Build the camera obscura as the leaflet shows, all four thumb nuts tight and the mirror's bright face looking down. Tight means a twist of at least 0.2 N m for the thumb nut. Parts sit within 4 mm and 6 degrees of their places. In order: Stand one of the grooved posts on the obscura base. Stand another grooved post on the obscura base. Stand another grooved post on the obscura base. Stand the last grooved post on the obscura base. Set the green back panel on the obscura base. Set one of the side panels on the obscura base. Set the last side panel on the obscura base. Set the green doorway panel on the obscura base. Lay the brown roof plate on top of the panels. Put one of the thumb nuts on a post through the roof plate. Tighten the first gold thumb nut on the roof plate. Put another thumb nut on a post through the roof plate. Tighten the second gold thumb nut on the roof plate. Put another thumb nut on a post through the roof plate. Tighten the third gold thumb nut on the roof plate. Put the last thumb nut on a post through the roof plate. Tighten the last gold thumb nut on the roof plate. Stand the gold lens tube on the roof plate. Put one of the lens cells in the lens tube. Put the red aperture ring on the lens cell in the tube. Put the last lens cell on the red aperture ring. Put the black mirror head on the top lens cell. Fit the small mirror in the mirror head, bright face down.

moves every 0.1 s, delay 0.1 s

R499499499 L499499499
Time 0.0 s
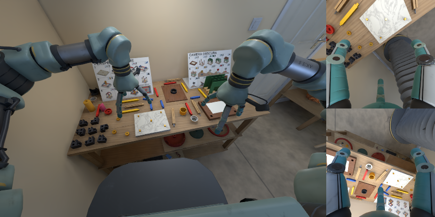C546 R558588322500600500401500490142t500418647i571541647m429541647e622548301 L465590342500600500599500510142t500582647i571459647m429459647e404536307 E494546

B503501500
B512503500
B524506500
B535508500
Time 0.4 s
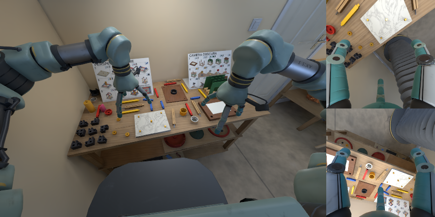C546 R558588323500600500400500490142t500418647i571541647m429541647e621549302 L464590343500600500599500510142t500582647i571459647m429459647e403536309 E494546

R497500504 B543510500
B547512500
B548512500
B546511501
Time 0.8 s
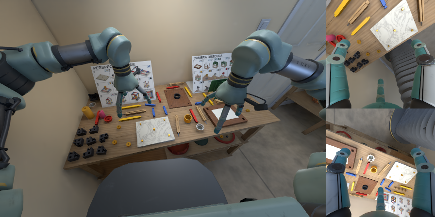C547 R558589323500600499401500490142t500418647i571541647m429541647e622549298 L465591343500600499599500510142t500582647i571459647m429459647e405537304 E494546

B540510501
B531508500
B519505500
hold
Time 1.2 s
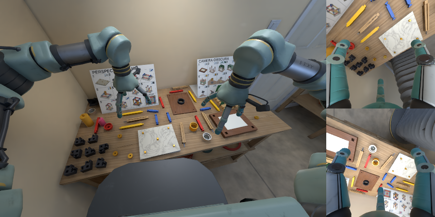C547 R559588321500600499401500490142t500418647i571541647m429541647e623548298 L465590342500600500599500510142t500582647i571459647m429459647e405536305 E494546

hold
hold
hold
hold
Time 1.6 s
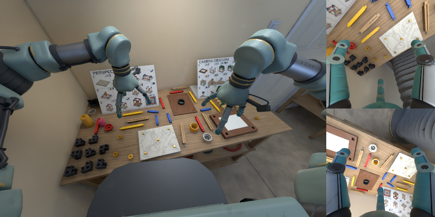C546 R558588322500600500400500490142t500418647i571541647m429541647e622548302 L465590342500600500599500510142t500582647i571459647m429459647e403536308 E494546

hold
hold
hold
hold
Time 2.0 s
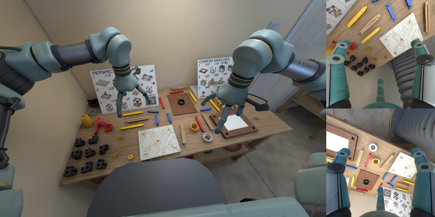C547 R558588322500600500400500490142t500418647i571541647m429541647e622548300 L465590342500600500599500510142t500582647i571459647m429459647e404536307 E494546

hold
hold
hold
R494508504500501502500t500506500i495497500m505497500
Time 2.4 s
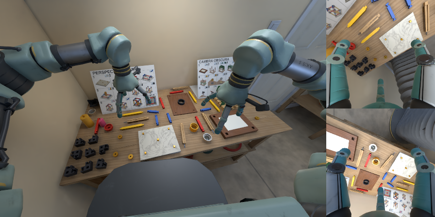C546 R558588322500600500400500490142t500418647i571541647m429541647e622548301 L465590343500600500599500510142t500582647i571459647m429459647e404536307 E494546

R488519508500502505500t500512500i490494500m510494500
R480537512500503508500t500511500i490494500m510494500
R474552515499503509500t500509499i491495499m509495499
R470561516499504507500t500506500i491495500m509495500
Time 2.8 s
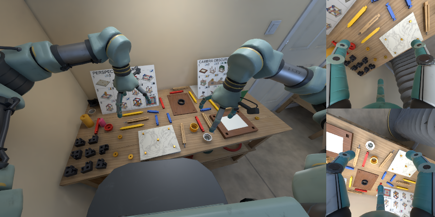C546 R554595325494600500400494492124t500430647i561535647m439535647e621553302 L465590343500600500599500510142t500582647i571459647m429459647e404536307 E494546

R468564517500504504500t500505500i490495500m510495500
R465564516501504500500t500506500i490494500m510494500
R463564515501503496500t500507500i490494500m510494500
R461563513501503494500t500508500i490494500m510494500
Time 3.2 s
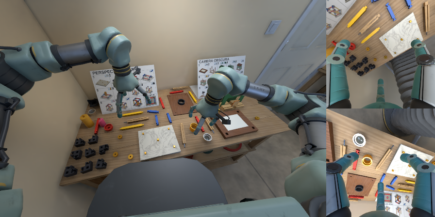C547 R545614330490600499401490496104t500436647i551529647m449529647e616567307 L465590342500600500599500510142t500582647i571459647m429459647e404536307 E494546

R461561512501503492500t500508500i490494500m510494500
R467551508501503493500t500508500i490494500m510494500
R475539505501502495500t500508500i490494500m510494500
R485524502t500508500i489494500m511494500
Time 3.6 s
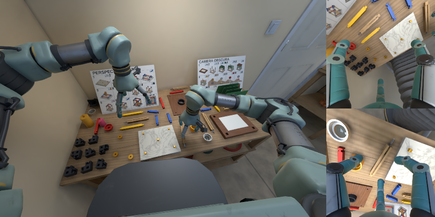C547 R534634335498600499400498499079t500446647i539522647m461522647e602578315 L465590342500600500599500510142t500582647i571459647m429459647e404536307 E494546

R492513500t500511500i489494500m511494500
Rt500512500i495497500m505497500
Rt500512500i496497500m504498500
Rt500512500i498499500m502499500
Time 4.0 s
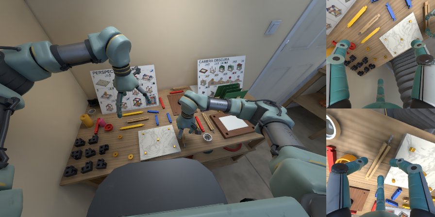C547 R530641335500600500400500500052t500461647i527516647m473516647e597582317 L465590342500600500599500510142t500582647i571459647m429459647e404536307 E494546

Rt500506498i490494497m510494497
Rt500503500i499500500m501499500
Rt500505499i494497498m506496498
Rt500513496i487493494m513493494
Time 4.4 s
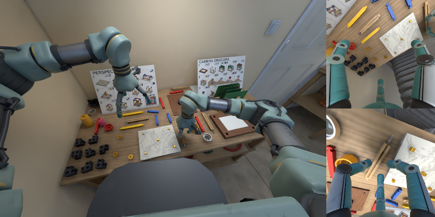C547 R530641335500600500400500500039t500469646i522513646m478513646e597582317 L465590342500600500599500510142t500582647i571459647m429459647e404536307 E494546

R500498499t500501500i501500500m500501500
R500497498i507504502m493504502
Rt500494503
hold
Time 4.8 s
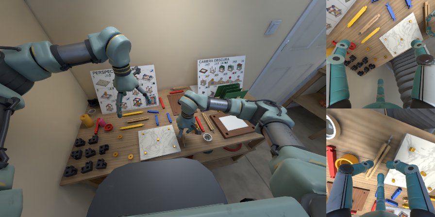C547 R530641335500600500400500500032t500473645i520511645m481511645e597582317 L465590342500600500599500510142t500582647i571459647m429459647e404536307 E494546

hold
hold
R501507499
R501515499
R502524499500499499500
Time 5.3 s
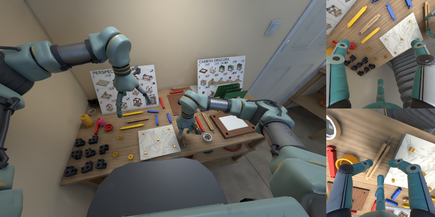C547 R530641335500600500400500500042t500471647i525514646m475514646e598582316 L465590342500600500599500510142t500582647i571459647m429459647e404536307 E494546

R501526499
R500523499
R499517499500500500500
R499510498
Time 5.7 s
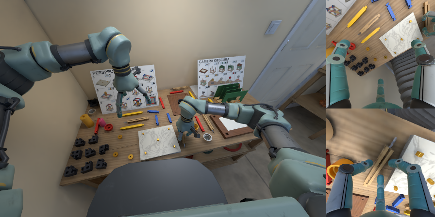C547 R530649335500600500400500499042t500471647i525514646m475514646e597587315 L465590342500600500599500510142t500582647i571459647m429459647e404536307 E494546

R500505498
hold
hold
hold
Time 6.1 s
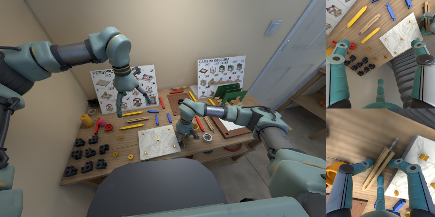C547 R530652335500600500400500500042t500471647i525514646m475514646e597588314 L465590342500600500599500510142t500582647i571459647m429459647e404536307 E494546

Rt500506499i496498500m504498500
Rt500506499
Rt500505500
Rt500504500i496498500m504498500
Rt500504500i496498500m504498500
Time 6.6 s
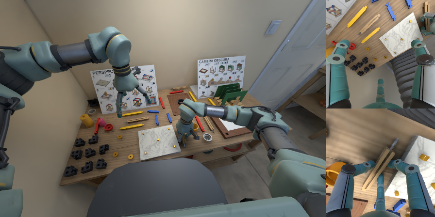C547 R530652335500600500400500500033t500476646i522513646m478513646e597588314 L465590342500600500599500510142t500582647i571459647m429459647e404536307 E494546

Rt500505500
Rt500499500i496497500m504497500
Ri496497500m504497500
Rm504497500
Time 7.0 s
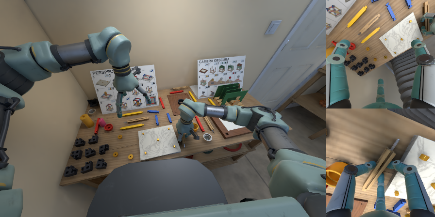C547 R530652335500600500400500500028t500479647i519512647m481512647e597588314 L465590342500600500599500510142t500582647i571459647m429459647e404536307 E494546

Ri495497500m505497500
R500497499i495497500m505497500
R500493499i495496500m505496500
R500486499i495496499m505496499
